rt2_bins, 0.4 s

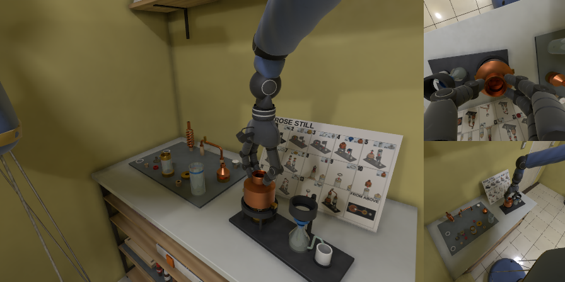R 615 -468 183, 2 3 -100, 35 94 4, 35, tips 0 -29 176, 15 29 178, -15 29 178. Base. Camera 102 -747 535, 68 62 -38, 65 -75 -5

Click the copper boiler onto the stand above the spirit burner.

0 126 125 124 128 125 125 221 128 128 128 128 128 128 128 128 128 128 128 128
